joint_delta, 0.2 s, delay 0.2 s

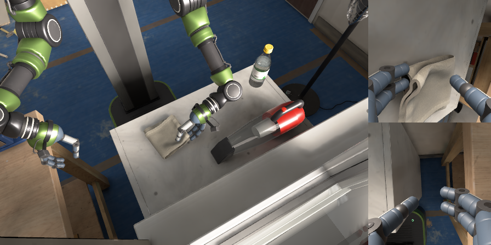R joints 29 -2 103 44 -106 63, 472 -329 952, 31 1 -95, 3 -100 0, 30, tips 0 -24 146, 12 23 147, -12 23 147. L joints 5 19 38 85 -83 56, 536 56 834, 11 -66 -74, 9 -74 67, 56, tips 0 37 146, 12 -36 146, -12 -36 146. Torso joints 771. Camera 866 -78 1633, -43 18 -89, 46 89 -5

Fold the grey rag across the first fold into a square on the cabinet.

R500500500500500500499t500500500i500500500m500500500 L491484531504506515501t500500500i500500500m500500500
